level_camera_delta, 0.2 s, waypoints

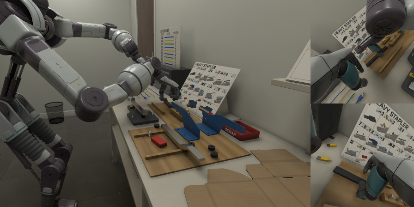R 91 343 1148, 0 100 0, 99 0 17, 18, tips 24 31 133, 26 84 135, 9 55 92. L -46 250 1257, 0 100 1, -100 0 3, 13, tips 22 -35 154, 23 -81 155, 9 -54 93. Camera 385, 0 30 96, 100 0 0

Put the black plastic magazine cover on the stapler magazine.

R501510499500499500499t500500501i499502501m500500501 L500500500500500500501t500500500i500500500m500500500
